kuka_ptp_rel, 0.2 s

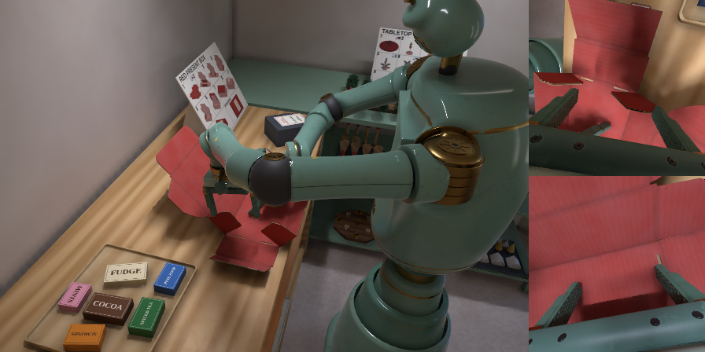R joints 64 20 -88 103 60 -104 -61, 481 -40 818, 49 -1 -87, -3 -100 0, 109. L joints 95 23 -103 79 130 -98 -7, 505 124 894, -20 0 -98, 98 -1 -20, 110. Torso joints 313. Base. Camera 255 945 1597, 17 -81 -56, -97 -25 5

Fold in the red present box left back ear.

R: GRIP(110.0)
L: PTP_REL {A1 0.79, A2 2.82, A3 -0.61, A4 7.75, A5 -2.72, A6 2.18, A7 4.07}
L: GRIP(109.5)
